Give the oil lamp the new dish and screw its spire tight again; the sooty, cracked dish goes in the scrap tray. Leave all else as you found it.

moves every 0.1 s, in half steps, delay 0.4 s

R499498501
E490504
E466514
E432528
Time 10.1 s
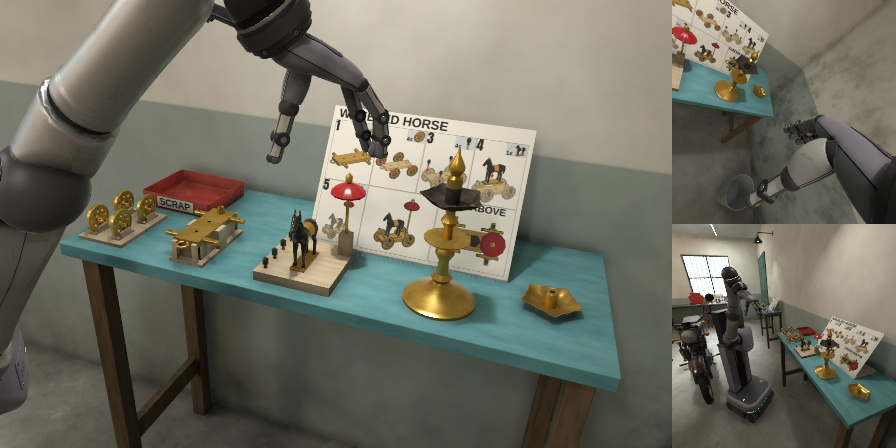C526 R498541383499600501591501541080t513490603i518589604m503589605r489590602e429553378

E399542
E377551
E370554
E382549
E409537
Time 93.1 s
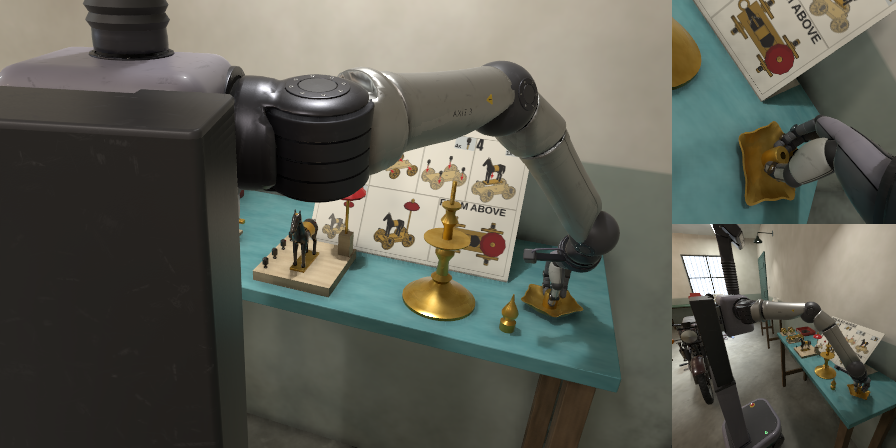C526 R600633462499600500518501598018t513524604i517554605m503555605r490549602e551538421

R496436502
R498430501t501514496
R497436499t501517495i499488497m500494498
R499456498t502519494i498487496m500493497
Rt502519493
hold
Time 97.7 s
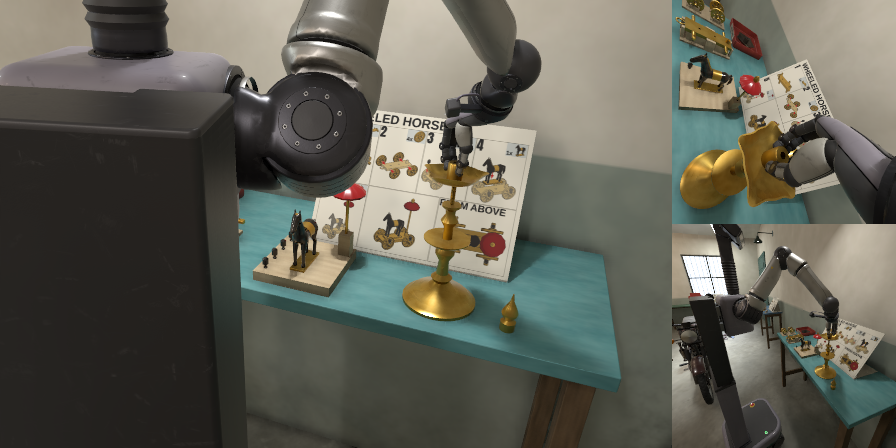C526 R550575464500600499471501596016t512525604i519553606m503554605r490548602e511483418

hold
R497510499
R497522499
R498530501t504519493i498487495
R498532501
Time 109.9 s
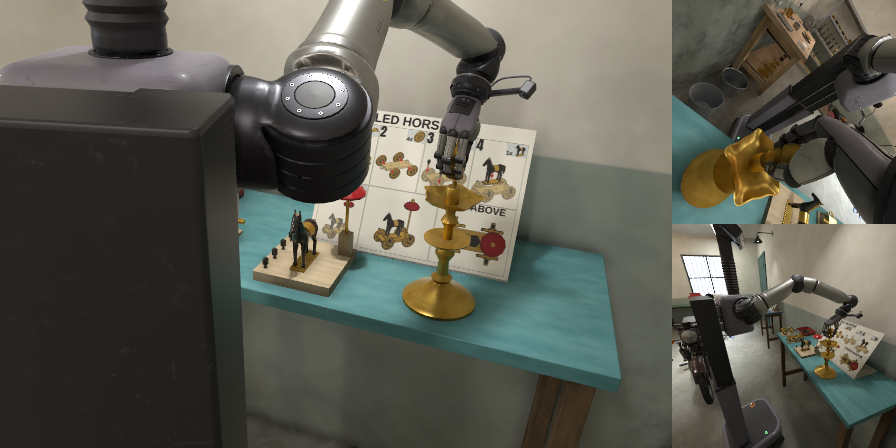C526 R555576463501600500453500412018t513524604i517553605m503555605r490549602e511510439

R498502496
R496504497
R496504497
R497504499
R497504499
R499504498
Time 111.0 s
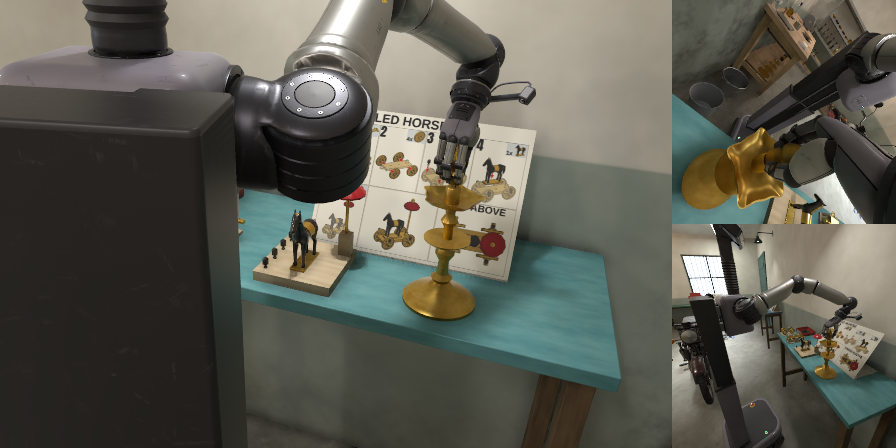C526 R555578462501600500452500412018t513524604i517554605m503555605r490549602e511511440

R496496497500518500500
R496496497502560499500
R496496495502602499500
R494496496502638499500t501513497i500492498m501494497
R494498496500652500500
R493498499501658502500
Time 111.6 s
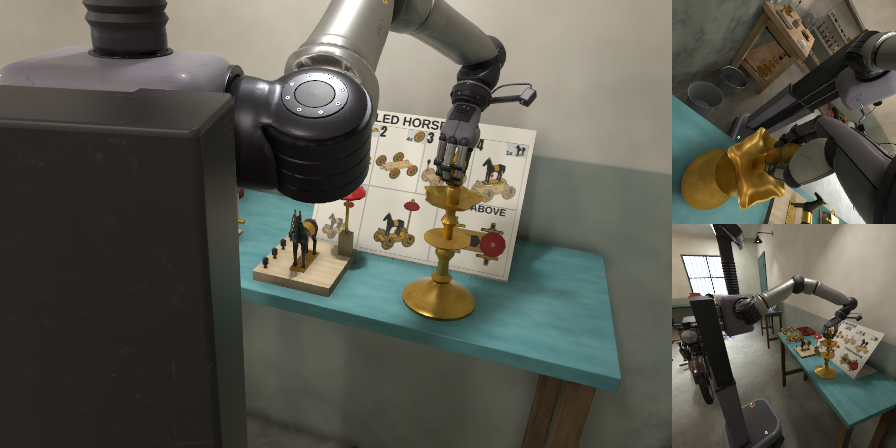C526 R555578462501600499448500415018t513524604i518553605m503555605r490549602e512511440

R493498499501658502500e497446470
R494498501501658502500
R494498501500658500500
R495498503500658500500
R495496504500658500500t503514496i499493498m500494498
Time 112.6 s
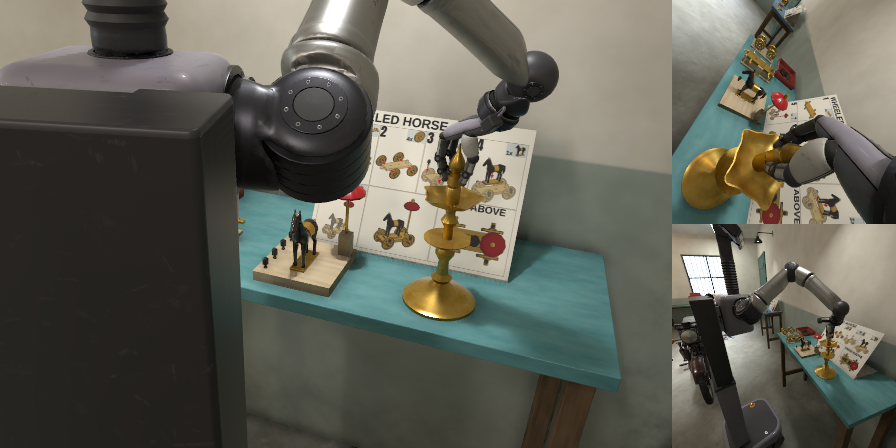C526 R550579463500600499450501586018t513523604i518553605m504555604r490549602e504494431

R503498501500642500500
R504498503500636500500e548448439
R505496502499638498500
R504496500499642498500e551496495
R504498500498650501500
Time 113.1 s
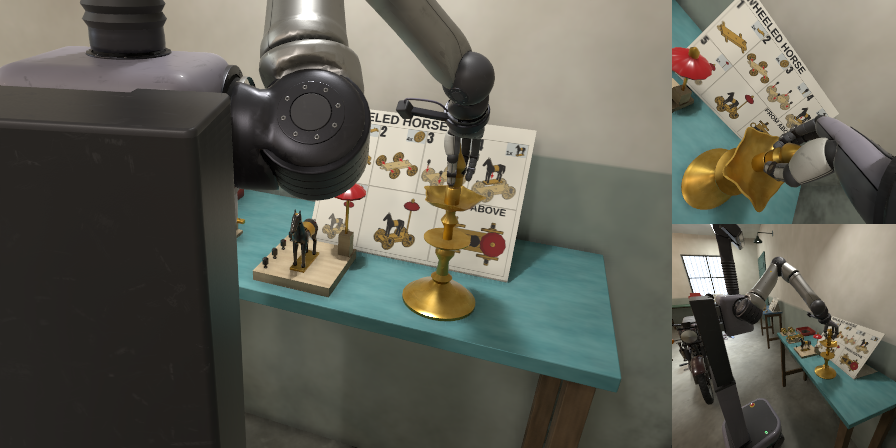C526 R551579466499600500553500585018t513523604i518553605m503554604r490549602e492485423

R504498498498654501500e529540546
R503498496500656500500
R503498496500658500500e535566563
R501498497500658500500
R501498497498636501500
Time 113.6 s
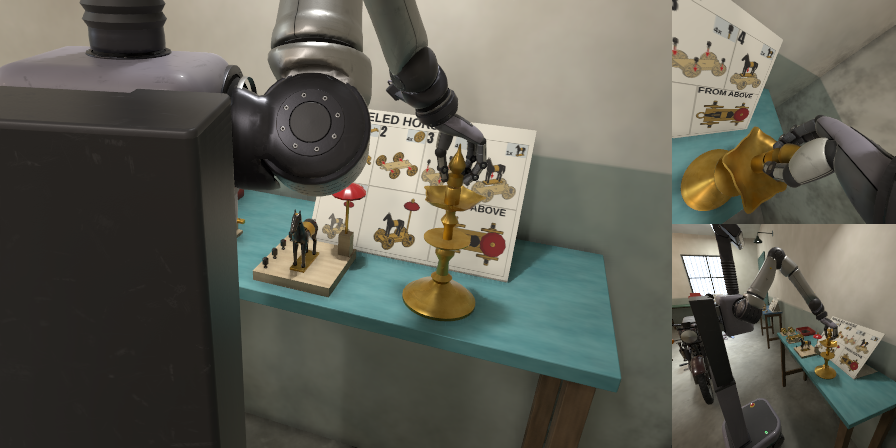C526 R554579467500600502600500501018t514522605i518552605m503554604r490549602e500484421

R499498498498588501500
hold
hold
hold
hold
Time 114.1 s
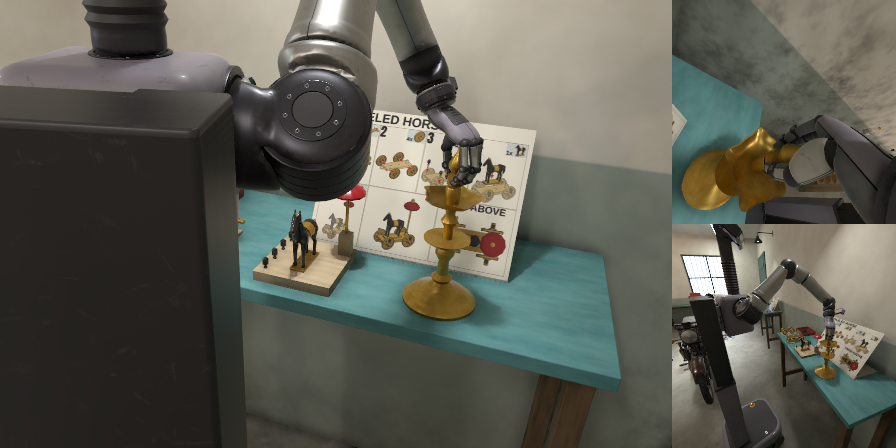C526 R556579465501600501550501414018t513523604i518553605m503554604r490549602e507496432

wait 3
R500498500
hold
hold
R496498502t501511497i500494498m500496499
R496500500500496500500t500504499i500498499m500498499
R496500500500490500500t500499500i500501500m500501500r500501500
R496500500500476500500t500498500i500502500m500502500r500502500
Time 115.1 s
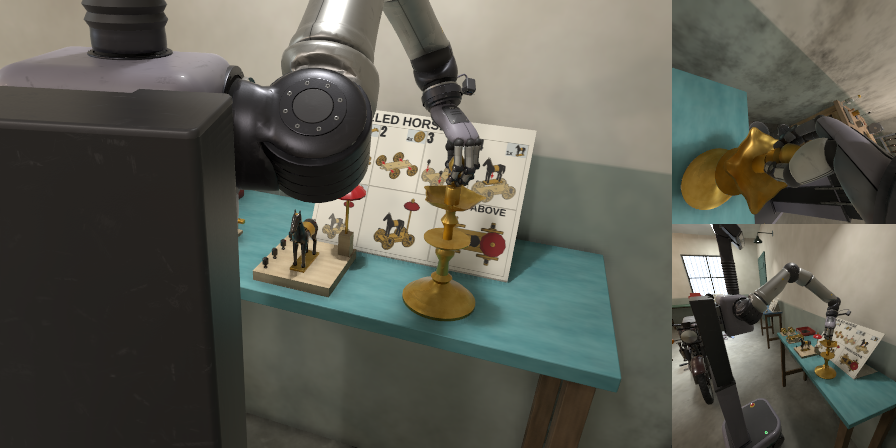C526 R556579465501600501541500409018t513523604i518553605m503555605r490549602e508497433

R496498502500438500500t500497500i500503500m500503500r500504500e481468478
R496498502502394499500t500496500i500504500m500504500r500505500
R496496500502362499500t500494500i500508500m500507500r500511500e462434445
R493496499500348500500m500505500r500511500
R492496497500344500500
R492498497500344500500e478450442
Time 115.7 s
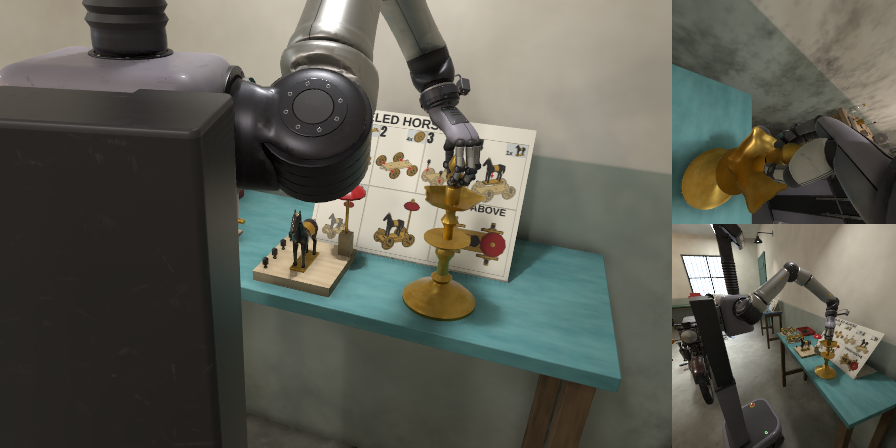C526 R556579466500600501558500419024t513521604i518556605m503558605r490552602e505493430

R492498497500346500500
R492500497500348500500
R491500495498348501500e456514519
R491500495498346501500
R492496497501344502500
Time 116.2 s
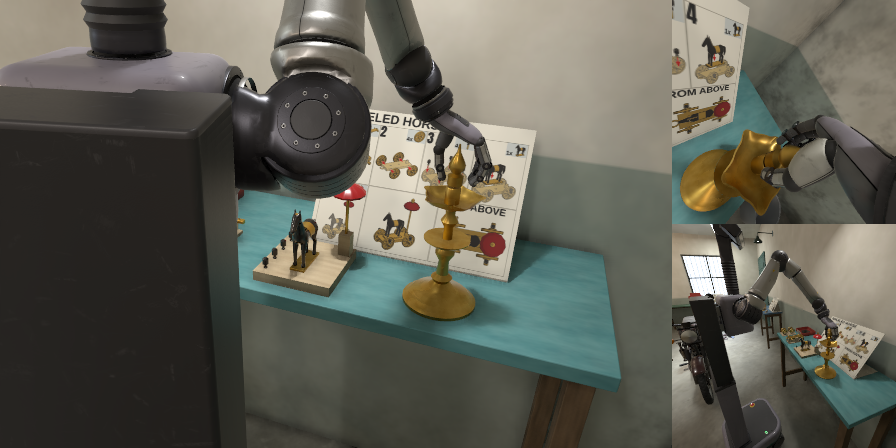C526 R554579467500600501599500511035t513515604i518564605m503563605r490563602e499482419

R496496497503344501500
R500498496503344501500
R502498495503344501500
R502498495501342502500
R500498496500342500500
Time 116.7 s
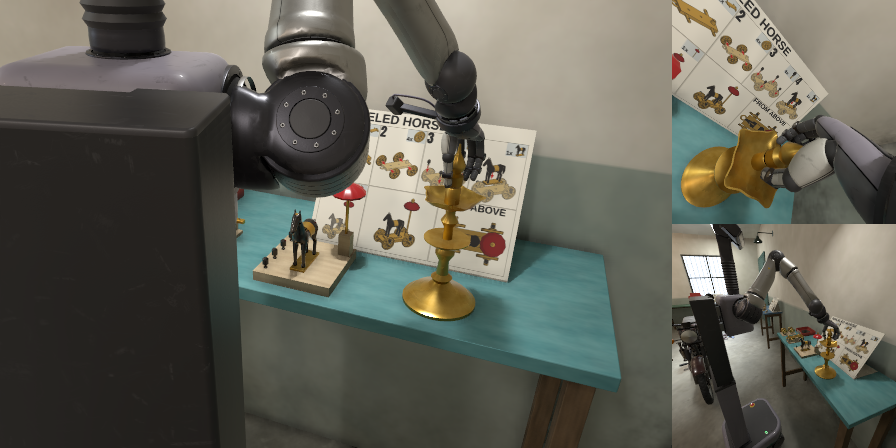C526 R550579466499600499537501593036t513515604i518564605m503563605r490564602e501484421

R503498496498344501500
R503498496498344501500
R503498496498344501500e546568535
R501498497500344500500
R502498499500346500500
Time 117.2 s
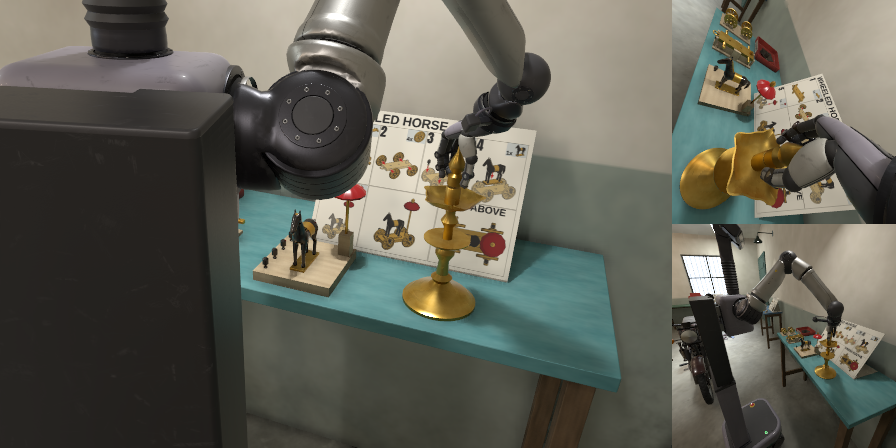C526 R550579463500600499434501575036t513515604i518564605m503563605r490564602e519491424

R502498499500346500500e476562552
R501498502498346501500e444560558
R499498503498350501500e408556563
R495498503498388501500
R494498501498434501500
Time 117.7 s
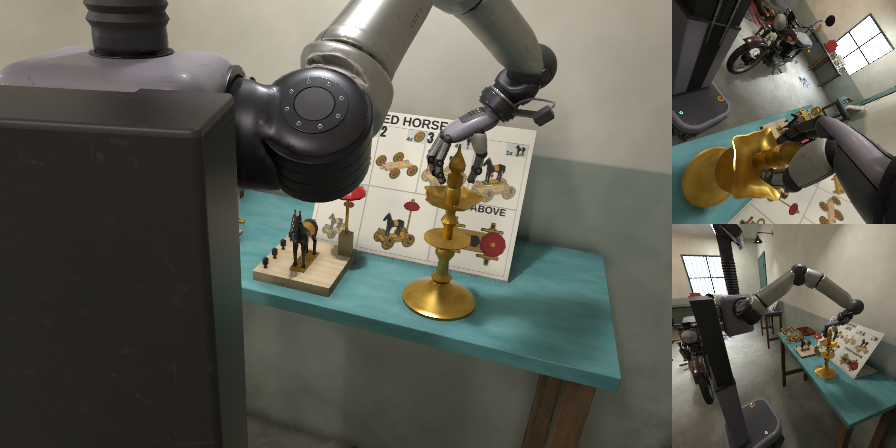C526 R553579462501600500403501475036t513515604i518564605m503563605r490564602e524504432

hold
hold
R501498497
hold
Rt500505500i499495500m500496500r500495500
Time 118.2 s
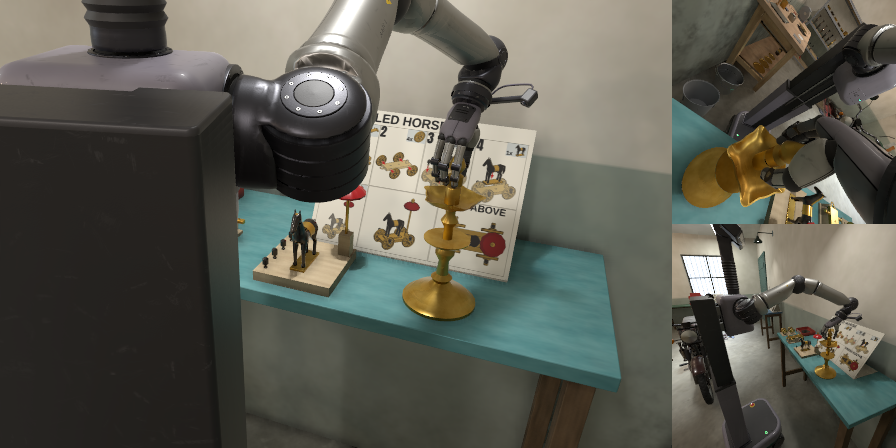C526 R555578463501600499452500413036t513515604i518564605m503563605r490564602e512511440

hold
Rt500505500i500495500m500496500r500495500
Rt500504500i500495500m500496500r500495500
Rt500504500i500495500m500496500r500495500
Rt500504500m500496500r500495500
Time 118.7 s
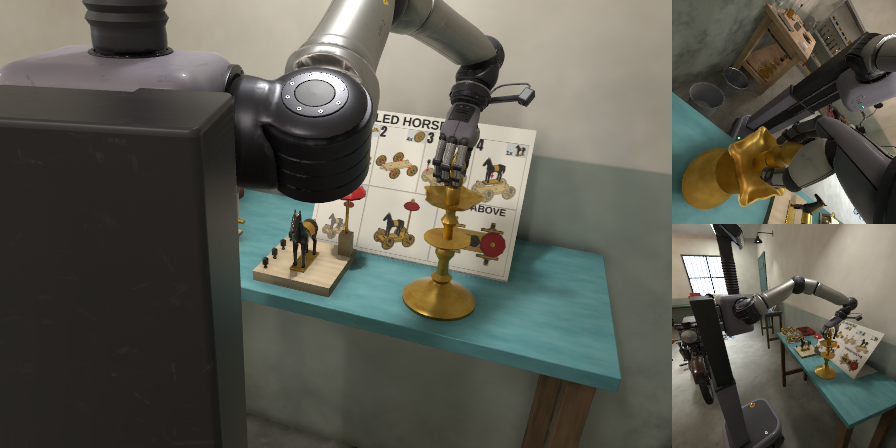C526 R555578463501600499453500412031t513517604i518561605m503562605r490561602e512511440

Rt500504500i500500499m500501500r500495500
Rt500502499i500497499m501500500
Rt500507498i500494498m500498499
Rt501511497i500490498m500495499
R497498499502502499500t501512497
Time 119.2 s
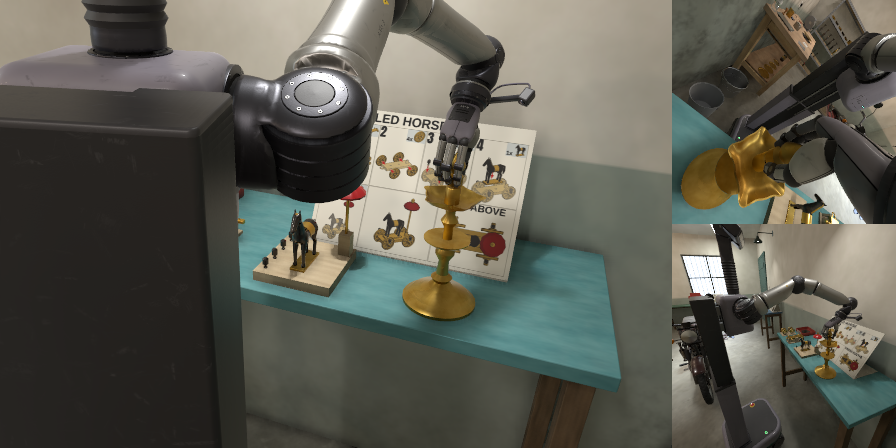C526 R555578463501600499453500412021t513523605i518556606m503557605r490553602e512511440

R498498496502508499500i499491498m500495499
R498498496502534499500t501513496i499491497r500499500
R497500495500578500500
R496500495500620500500
R496500495500644500500
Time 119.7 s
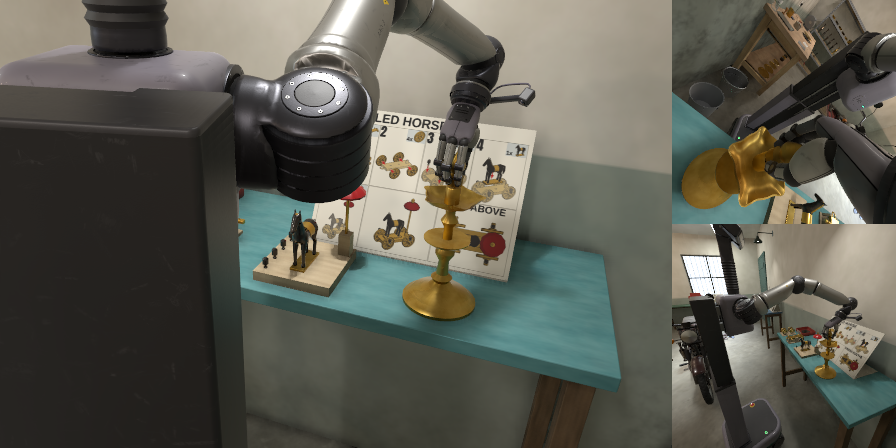C526 R555578463501600500452500412019t513524604i518555605m503557605r490551602e512511440

R496498497500654500500
R495498498500658500500
R496498500501658502500
R496498502501658502500
R496498502500658500500
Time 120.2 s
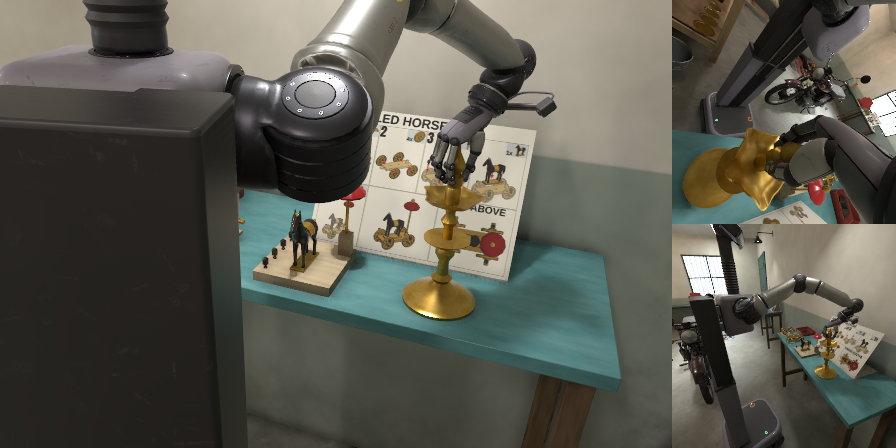C526 R553579461501600499405501469018t512524604i518554605m503556605r490550602e518508437

R497498504500658500500
R497498504500658500500
R499498503500658500500
R499498503500658500500e389476487
R502500504502658499500e405464469
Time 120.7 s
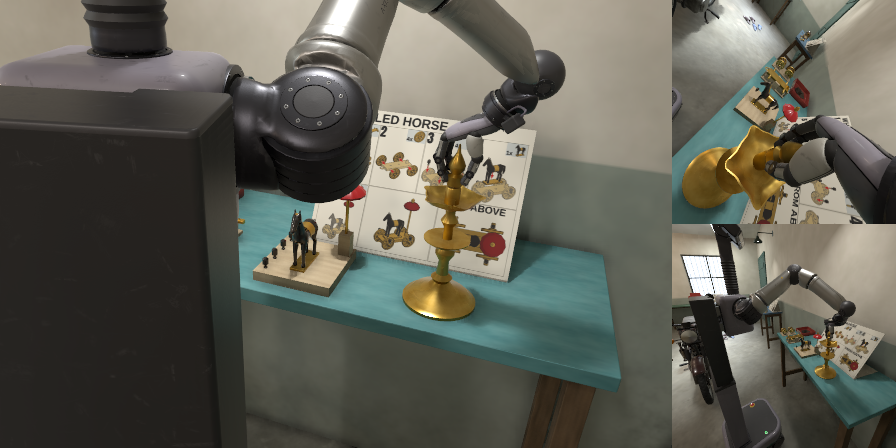C526 R551579463500600499430501571018t513524604i518555605m503556605r490550602e511497432

R504500503502654499500e440446445
R503498501502646499500e477438434
R503500501500640500500
R505498502499636498500
R504498500499636498500
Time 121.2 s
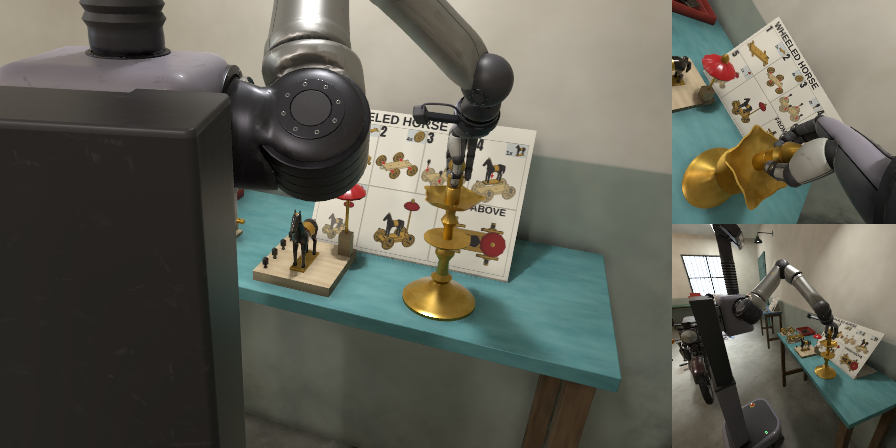C526 R550579466499600500533500595018t514524604i518554605m503555605r490550602e492490428

R504496500499640498500
R504498500500648500500
R502498499498654501500i499493499m501497499e530544552
R501500497499658503500
R503500496501658502500
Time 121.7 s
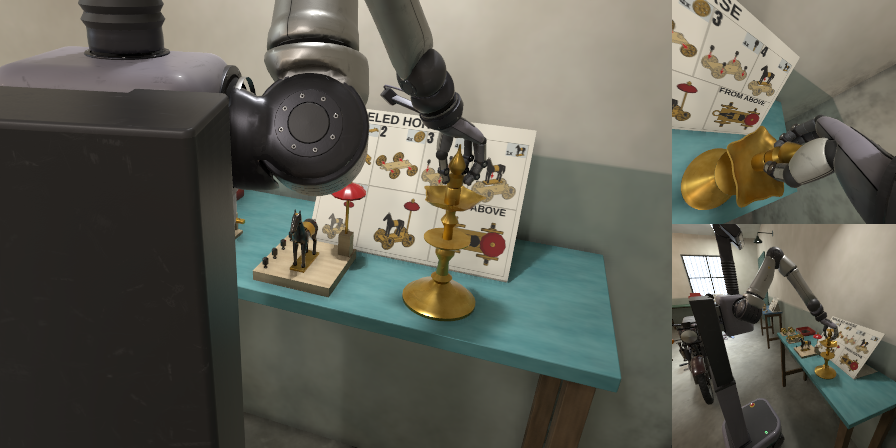C526 R553579467500600502597500526018t514523604i518554605m503555605r490550602e499481418

R503500496500656500500e547572560
R501498497498622501500
R499498498498574501500
hold
hold
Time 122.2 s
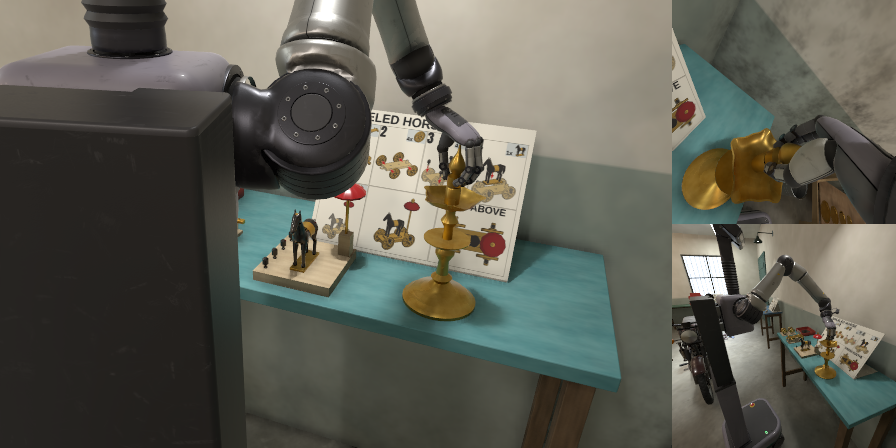C526 R555579466501600502567501426018t512523604i518553605m503555605r490550602e505492429

hold
hold
R499498498500498500500t502510498i500496499m500497499
R499498498500494500500t500502500i500499500m500499500
R499498498502488499500t500499500i500501500m500501500r500501500
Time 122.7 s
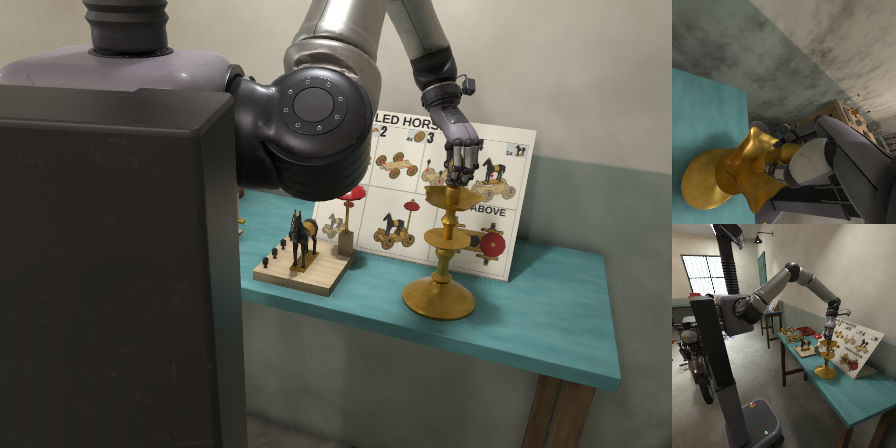C526 R555579465501600500540500408018t512523604i518554606m503556605r490550602e509497432

R497498499502476499500t500498500i500502500m500503500r500503500
R497498499502438499500t500497500i500504500m500504500r500504500
R496498500500396500500t500495500i500507500m500505500r500507500e465452464
R495498498500362500500t500495500i500508500m500505500r500512500
R495496498499348498500t501496500e466436439
R494498496499344498500i500502500r500506500
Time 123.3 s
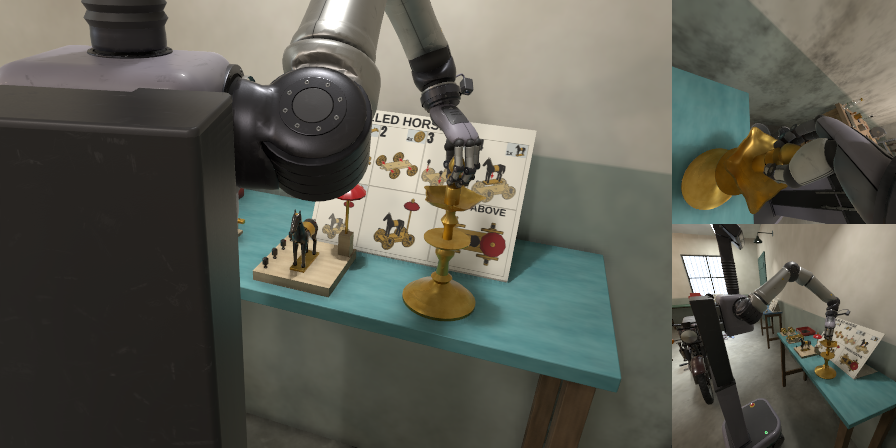C526 R556579465501600501548501412023t512521605i518555606m503558605r490551602e508495431

R495498498500344500500
R493498499500350500500
R492500497498356501500
R491500495498358501500e442518522
R489500496498356501500e476524532
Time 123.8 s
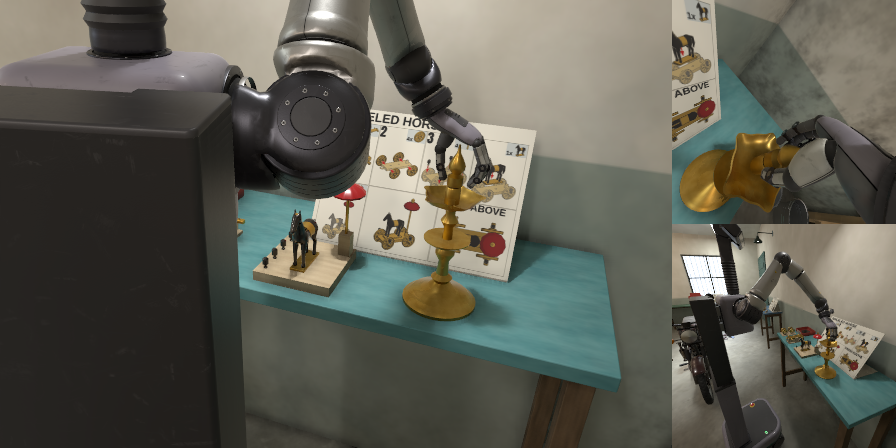C526 R554579467500600501599500488035t513516605i518563606m503563605r490564602e501483420

R490496498501352502500e526520525
R496494500503348501500e574514515
R499496498503344501500
R500498496501344502500
R500500496501344502500
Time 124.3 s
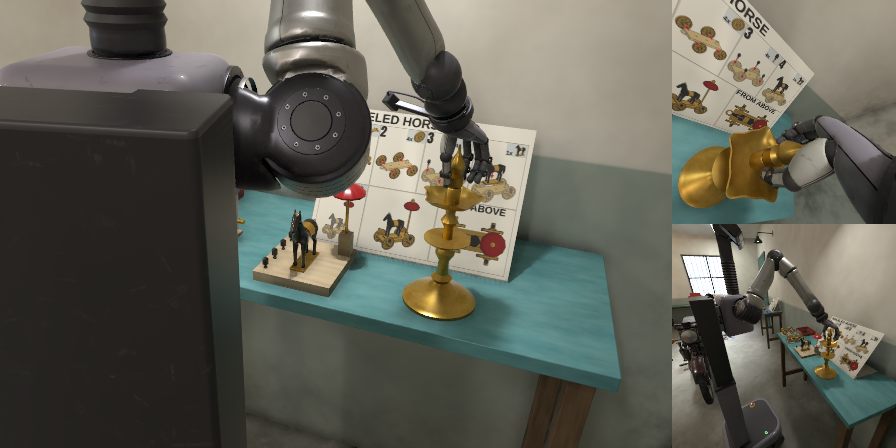C526 R551579466499600499561501579035t513515605i518563606m503563605r490564602e495484422

R500500496501344502500
R503498496501344502500
R502498495500344500500
R503500496498344501500
R501500497498344501500
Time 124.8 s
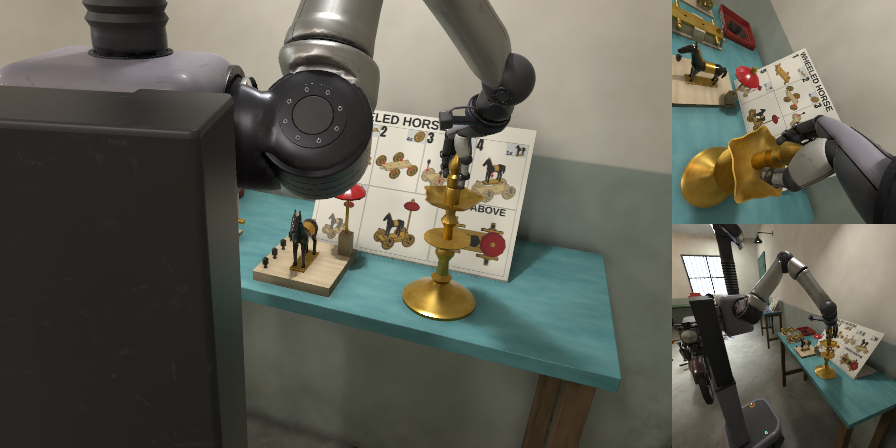C526 R550579464500600499458501591035t513515605i518563606m503563605r490564602e514489424

R502500499498344501500e516564537
R502498499500344500500
R502498499500344500500e464550544
R500498500500344500500e423548553
R496498502498374501500e418540547
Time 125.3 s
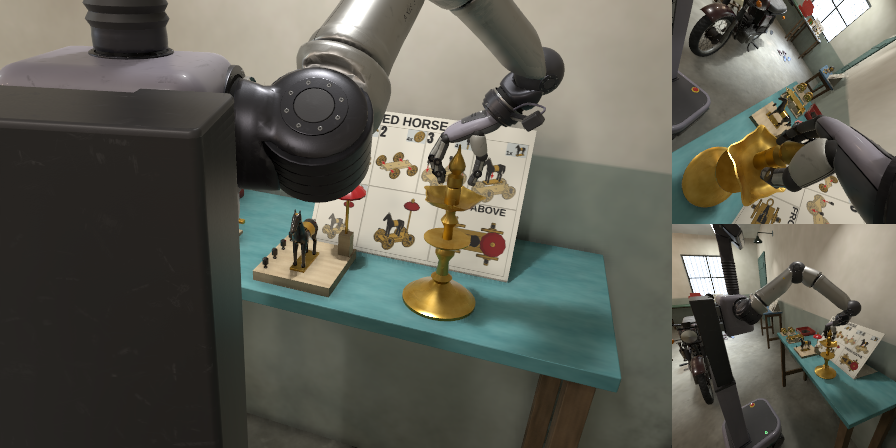C526 R553579462501600499400501503035t513515605i518563606m503563605r490564602e523502431

R495496503498422501500
R496498500
hold
hold
hold
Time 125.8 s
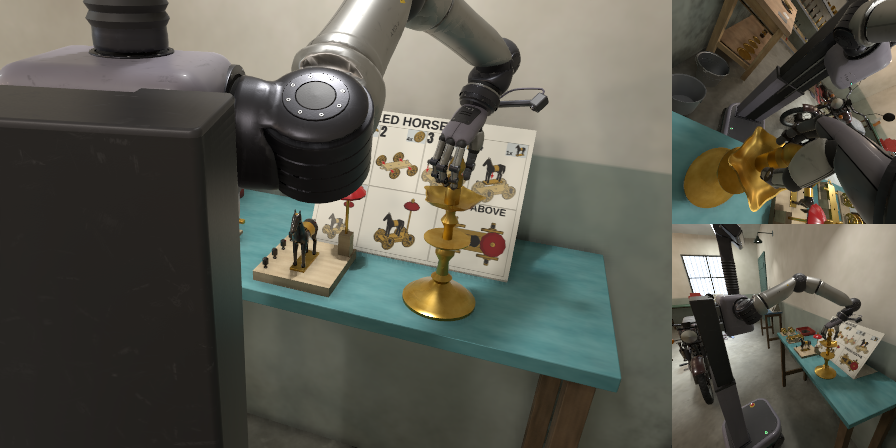C526 R555579463501600500445501416035t513515605i518563606m503563605r490564602e513511440

hold
hold
hold
R496496497
hold
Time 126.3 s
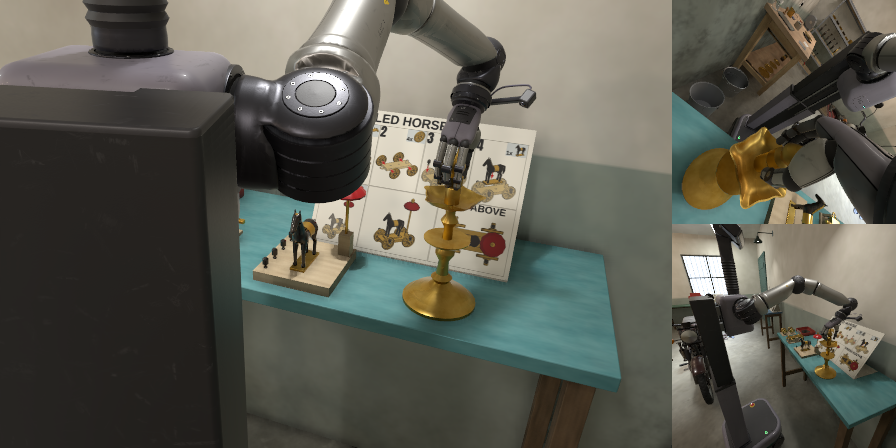C526 R555579463501600500453500412035t513515605i518563606m503563605r490564602e512511440

hold
hold
hold
Rt500506500i500493500m500495500r500495500
hold
Rt500506500i500493500m500495500r500495500
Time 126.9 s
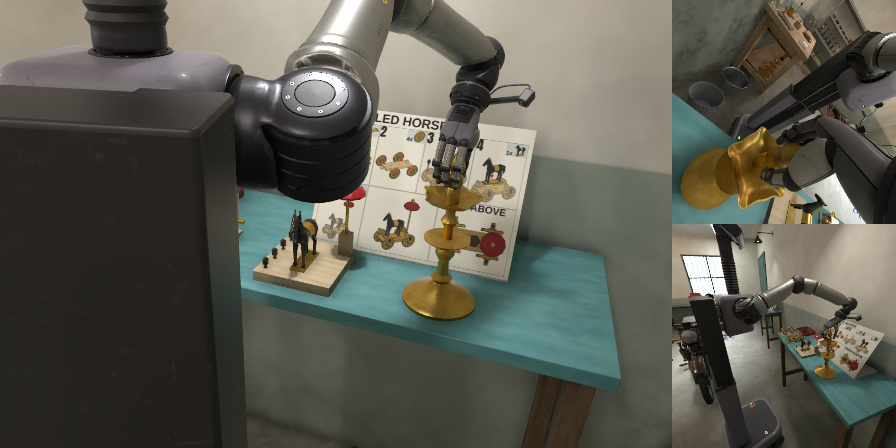C526 R555579463501600500453500412035t513515605i518563606m503563605r490564602e511511440

Rt500505500i500493500m500495500r500494500
Rt500504500i500493500m500495500r500495500
Rt500499500i499497499m500495500r500494500
Rt500502500i499495499m500499500r500492500
R498500501500506500500t500508498i499493498m500499499
R499500503500522500500t501514496i500491497m500498498
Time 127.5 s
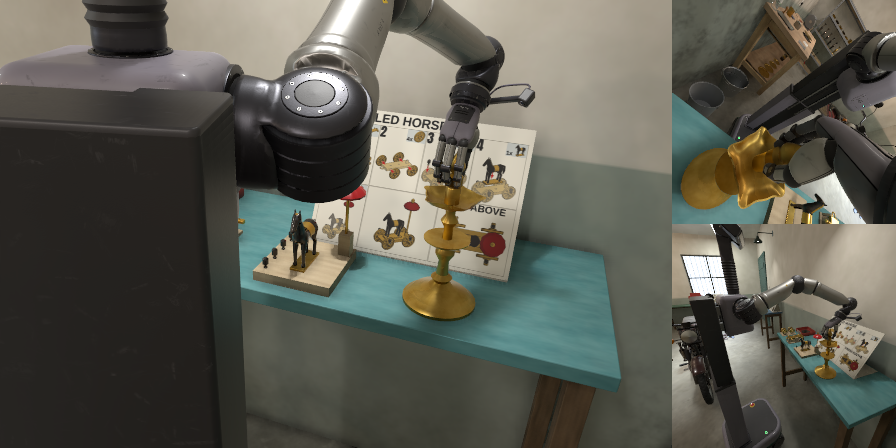C526 R555579463501600500453500412021t513522605i518555606m503556605r490556602e511511440

R498500501502564499500t501516495i500489496m500496498
R497500499502606499500t501514496
R495498498502640499500
R496498500500654500500m501495498
R496498500501658502500t502513496
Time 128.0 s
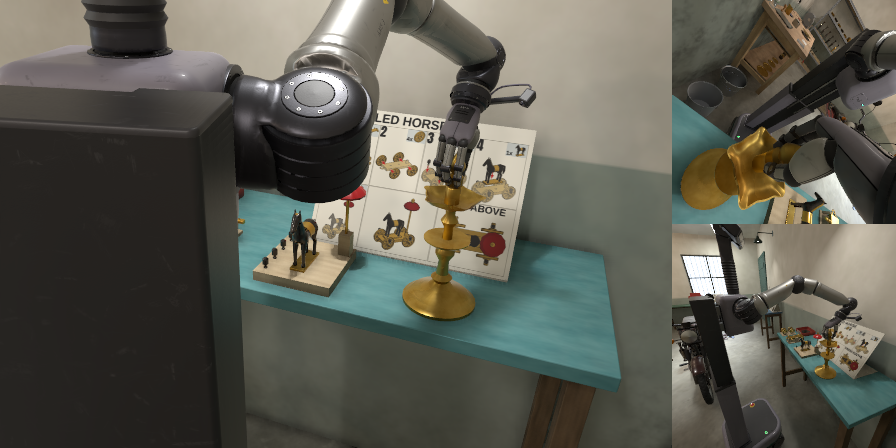C526 R555579462501600500447500415018t513524604i518553606m503556605r490548602e513511440

R496498500501658502500e496446469
R496498502501658502500
R495498503500658500500
R495498503500658500500
R497498504500658500500
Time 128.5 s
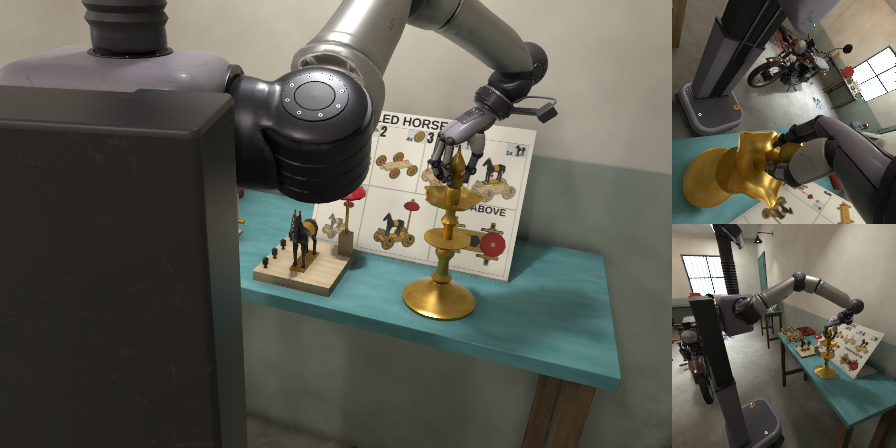C526 R552579462501600499400501495018t512524604i519553606m504556605r490547602e517505435

R499498503500658500500
R499498503500658500500
R499498503500658500500t503514496i498490497e391474482
R501498502502656499500e420458459
R500498500502646499500e452448448
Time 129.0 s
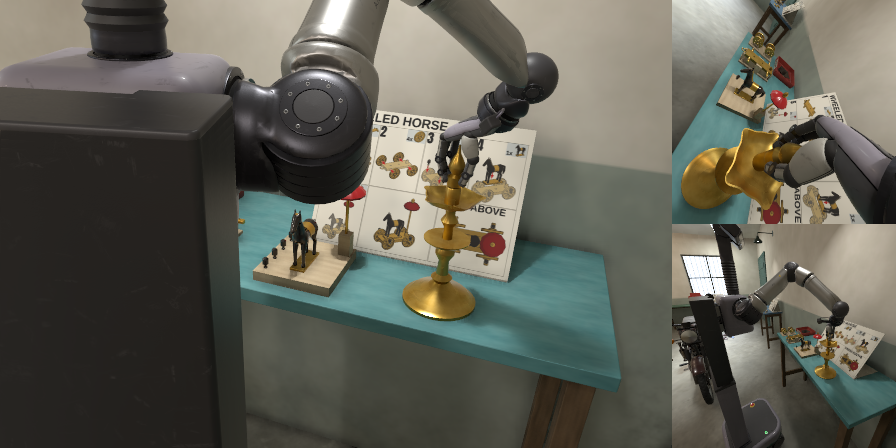C526 R550579464500600499451501587018t512523604i519552606m504555605r490547602e505494431

R501500497500634500500
R502500499500624500500
R502498499501620497500e567458450
R502496499501618497500
R501496497500628500500
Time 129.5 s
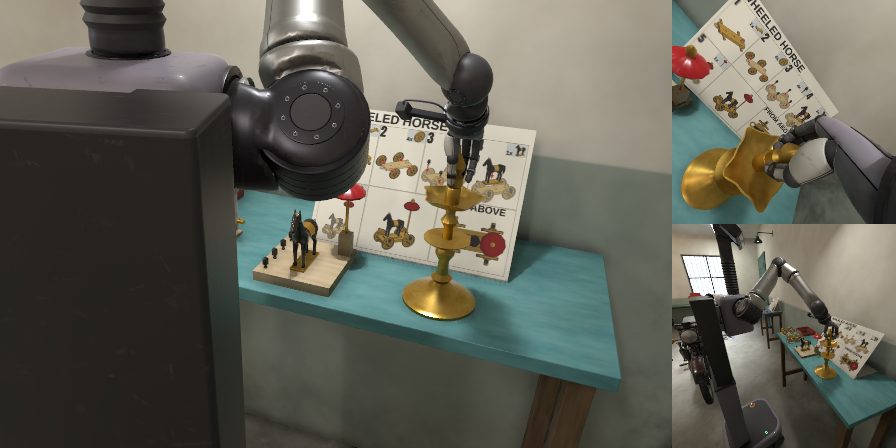C526 R551579466499600500554500584018t513523604i518552606m504555605r490547602e490486424

R501498497498640501500
R498498496498650501500t501515496m500497500
R498498496499656503500e530558561
R498498496501658502500
R498498496501654502500e552570557
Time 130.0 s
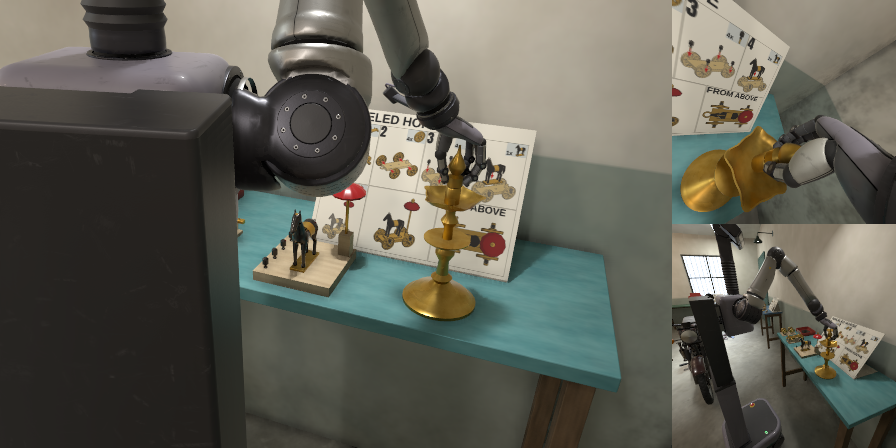C526 R553579467500600502599500513018t514523604i518552606m504554604r490547602e500483420

R496498497498616501500
R496498497498568501500
R495498498
hold
hold
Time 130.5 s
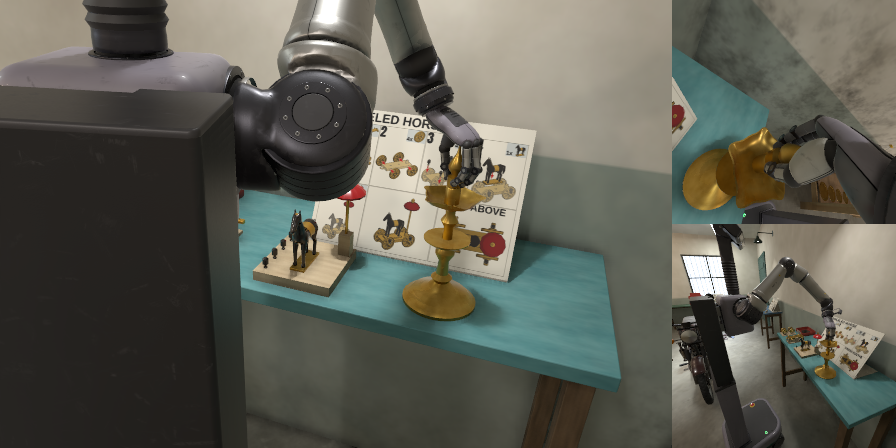C526 R555579466501600502558501418018t513523604i518553606m504555606r490547602e508495431

hold
Rt501508498i500494498m500497499
R495498498500494500500t500501500i500499500m500499500
R495498498500488500500t500499500i500501500m500501500r500501500
R496498500500474500500t500498500i499502500m500503500r500503500
